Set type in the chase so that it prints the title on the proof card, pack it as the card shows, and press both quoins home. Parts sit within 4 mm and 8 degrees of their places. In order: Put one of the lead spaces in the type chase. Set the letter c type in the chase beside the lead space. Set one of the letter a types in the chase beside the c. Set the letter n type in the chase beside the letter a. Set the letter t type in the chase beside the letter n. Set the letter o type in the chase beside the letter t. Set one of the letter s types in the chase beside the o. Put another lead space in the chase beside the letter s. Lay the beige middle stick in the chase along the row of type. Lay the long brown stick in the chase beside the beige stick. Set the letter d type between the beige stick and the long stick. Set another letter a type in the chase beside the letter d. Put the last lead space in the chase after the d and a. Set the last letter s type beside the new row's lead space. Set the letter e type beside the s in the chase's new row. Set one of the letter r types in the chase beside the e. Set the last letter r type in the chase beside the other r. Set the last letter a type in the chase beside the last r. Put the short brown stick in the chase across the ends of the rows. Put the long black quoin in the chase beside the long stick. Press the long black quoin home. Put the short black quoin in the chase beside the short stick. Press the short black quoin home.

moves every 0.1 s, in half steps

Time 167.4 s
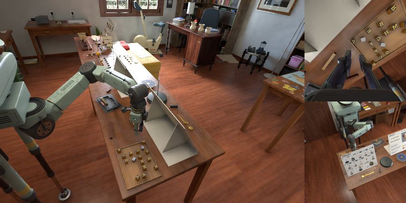C537 R491661398499600500477500403022e422608454

R533500456500466498500e546516473
R530504462500470500500
R522516471500478500500
R515530481500486498500
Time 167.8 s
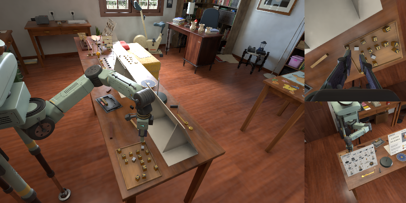C537 R498662390499600501498501400022e431610449

R507542492500492498500
R504544498
R500540498
R500534498
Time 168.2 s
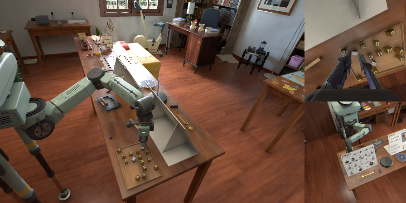C537 R499671388500600501502501400022e432615449

R500524500
R498516502
R498508500
R500502500
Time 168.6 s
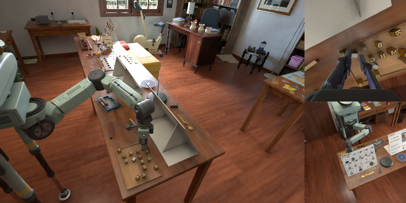C537 R498675388500600501502501400022e432617450

hold
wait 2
R500502500
R500504502498500500500
R500508504
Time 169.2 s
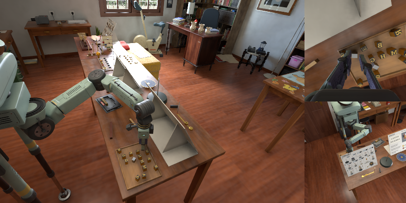C537 R499676389500600500502500400022e432617450

R500510502e498498502
R500512500
R500510500
R500512500
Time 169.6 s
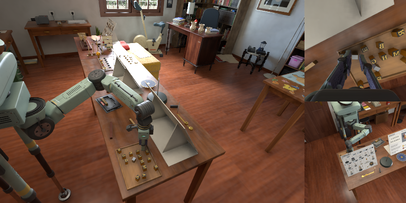C537 R499678389500600500502500400022e432617450

R500510500
R500508500
R500508500
hold
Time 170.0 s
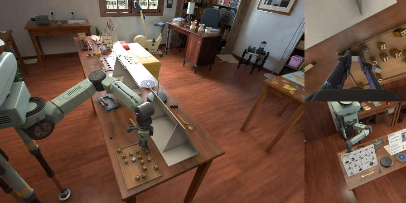C537 R499680389500600500502500400022e432618451

hold
hold
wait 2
R500500502500500500491
hold
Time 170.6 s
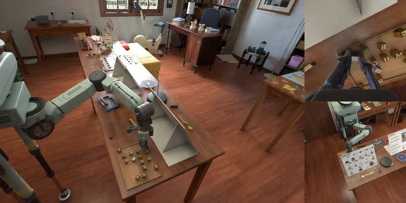C537 R499680389500600500502500400021e432619451

hold
hold
hold
R500500500500500500495
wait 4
R500494498
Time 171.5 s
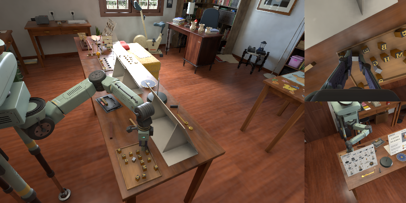C537 R499680389500600500502500400017e432619451

R500484498
R500472500
R500462500
R500452500
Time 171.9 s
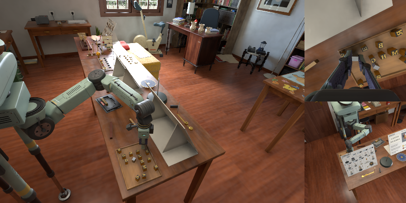C537 R499675389500600500502500400017e432617450

R498442502e494468492
R493440510500504500500
R483448523500508500500
R463468548500514502500
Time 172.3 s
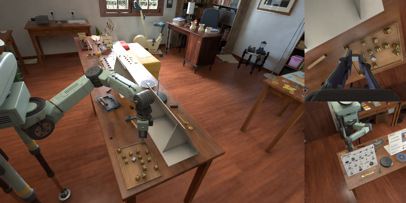C537 R497663391500600500499500400017e429611451

R446486569500520502500e433502548
R437498582500524500500
R433502584500526500500e413516553
R431504586500526502500
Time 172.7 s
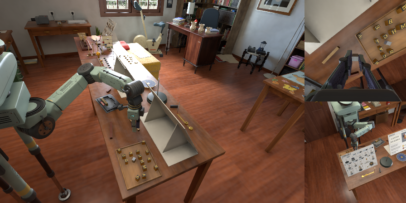C537 R484661407501600499482500402017e413613462

R433502586500526502500
R433502586500526502500e410522536
R433500588502526502500
R435498586502524502500e403502518
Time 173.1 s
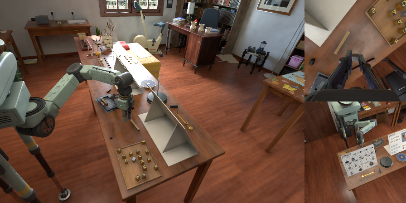C537 R470662426501600499464500407017e393618470

R433500588500526502500e396492510
R433500588500526500500
R435498586500526500500e406500500
R435502586502526502500e407488492
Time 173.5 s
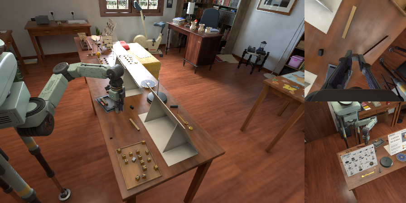C537 R458662442501600499449500414017e372619471

R433500586502524502500
R433500584500524500500e419500487
R435500584500524500500e423490481
R443498578502524500500
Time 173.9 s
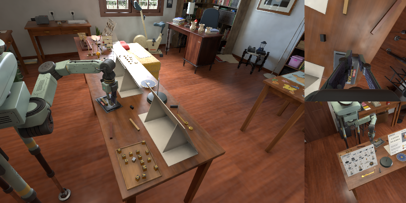C537 R442662462500600499433500426017e354618469

R448500569502522500500e451508487
R458508559500516502500e461496484
R467514544500512502500e469484484
R480526525502508500500
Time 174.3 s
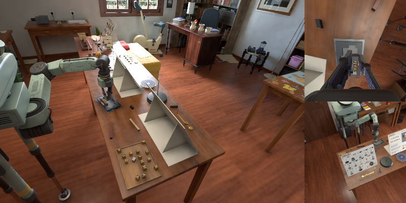C537 R433663475500600499424499435017e345618466

R491534513502504500500
R496538504e494514502
R500532502
R500526498
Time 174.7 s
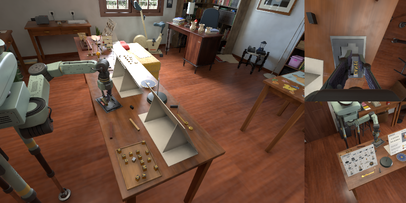C537 R432670477500600500423500437017e343620466

R500518498
R500508500
hold
hold
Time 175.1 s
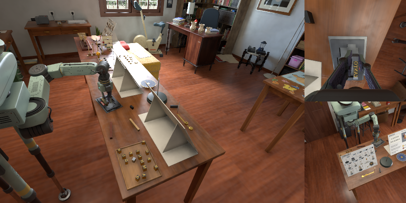C537 R432673477500600500423500437017e343622466

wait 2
R500500500
R500502500
R500506500
R500508498
R500510498
